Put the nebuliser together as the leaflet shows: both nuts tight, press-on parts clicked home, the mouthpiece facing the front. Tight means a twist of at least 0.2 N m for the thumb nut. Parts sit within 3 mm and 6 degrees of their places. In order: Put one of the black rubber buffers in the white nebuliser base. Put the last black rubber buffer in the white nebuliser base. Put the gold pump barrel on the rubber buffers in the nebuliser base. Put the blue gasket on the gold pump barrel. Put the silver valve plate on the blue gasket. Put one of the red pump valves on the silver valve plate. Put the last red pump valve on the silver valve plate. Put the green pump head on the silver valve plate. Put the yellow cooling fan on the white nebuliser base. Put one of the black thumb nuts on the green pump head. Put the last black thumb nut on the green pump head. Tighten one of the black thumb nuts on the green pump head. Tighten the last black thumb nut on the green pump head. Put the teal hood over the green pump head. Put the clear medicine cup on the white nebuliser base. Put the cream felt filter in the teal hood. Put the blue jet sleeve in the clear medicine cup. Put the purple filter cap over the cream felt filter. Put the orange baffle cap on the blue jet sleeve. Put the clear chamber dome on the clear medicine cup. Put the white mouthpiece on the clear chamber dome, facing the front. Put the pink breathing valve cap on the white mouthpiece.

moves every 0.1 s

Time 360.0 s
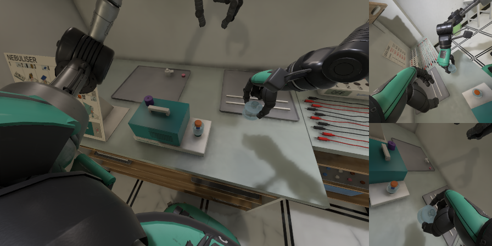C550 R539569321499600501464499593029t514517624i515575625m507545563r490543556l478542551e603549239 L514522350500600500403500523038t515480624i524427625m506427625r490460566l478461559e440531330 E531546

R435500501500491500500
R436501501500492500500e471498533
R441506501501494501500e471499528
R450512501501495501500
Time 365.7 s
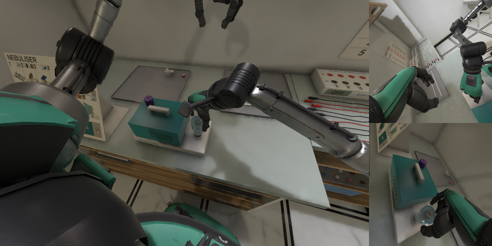C550 R503582322496600499451499587041t515509624i515584625m507544573r490541563l478540556e585556255 L514522350500600499403500523038t515480624i524427625m506427625r490460566l478461559e440531330 E531546

R510468497m500500502r500500502
R528465491500499500500r500500502
R547472486500498500500l500500502
R559483483500496500500
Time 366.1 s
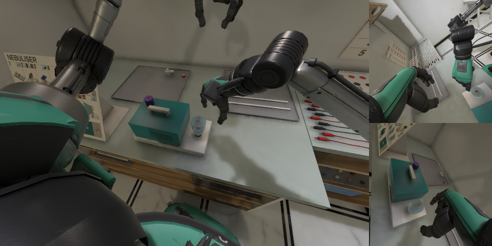C550 R516570319496600500449498586041t515508624i515584625m507543574r490541566l478540558e592551251 L514522350500600499403500523038t515480624i524427625m506427625r490460566l478461559e440531330 E531546

R566491482499496499500
R568494481499496499500
R567495481499495499500l501499501e533494452
R567495481499495499500
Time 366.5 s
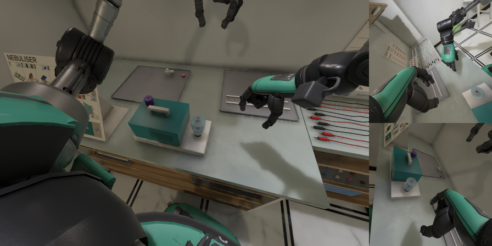C550 R543568312498600500444499583041t515508624i515584625m507543574r490541566l479539559e607550233 L514522350500600499403500523038t515480624i524427625m506427625r490460566l478461559e440531330 E531546

R567494481500495499500
R568495481500495499500
R568495481499495499500
R568494481499495500500
